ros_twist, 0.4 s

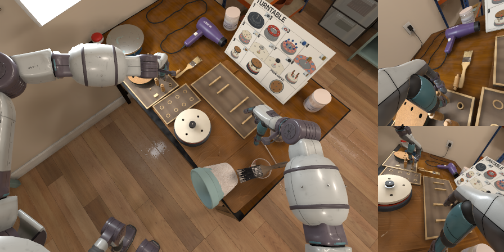R 865 -250 868, -12 13 -99, 74 68 0, 85, tips 21 -14 152, 21 130 153, 9 54 93. L 924 234 809, 0 0 -100, -90 -44 0, 7, tips 22 -45 153, 34 -71 154, 9 -73 155. Base. Camera 481 -184 1695, 29 18 -94, 51 -86 -1

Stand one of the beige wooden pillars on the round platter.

right_twist: {linear: {x: 0.000, y: 0.000, z: 0.000}, angular: {x: 0.00, y: 0.00, z: 0.00}}
right_gripper: {position: 0.085}
right_thumb: {thumb_x: 0.000, thumb_y: 0.000, thumb_z: 0.000}
right_index: {index_x: 0.000, index_y: 0.000, index_z: 0.000}
right_middle: {middle_x: 0.000, middle_y: 0.000, middle_z: 0.000}
left_twist: {linear: {x: 0.000, y: 0.000, z: 0.036}, angular: {x: 0.00, y: 0.00, z: 0.00}}
left_gripper: {position: 0.000}
left_thumb: {thumb_x: -0.001, thumb_y: -0.003, thumb_z: 0.000}
left_index: {index_x: 0.000, index_y: 0.000, index_z: 0.000}
left_middle: {middle_x: 0.000, middle_y: 0.000, middle_z: 0.000}
cmd_vel: {linear: {x: 0.000, y: 0.000}, angular: {z: 0.000}}
